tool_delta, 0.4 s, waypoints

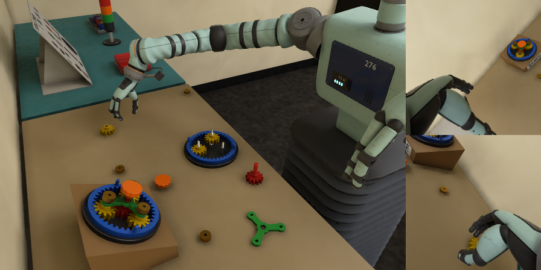R -241 542 845, 1 100 0, -75 1 -66, 36, tips 13 15 104, 18 64 105, 3 64 105. L 213 246 279, 0 100 0, 90 0 44, 81, tips 13 10 103, 18 -89 104, 3 -90 105. Base. Camera 620, 0 60 80, 100 0 0

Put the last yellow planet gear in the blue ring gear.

R447549523499499530499t500500500i500500500m500500500 L499500500500500500500
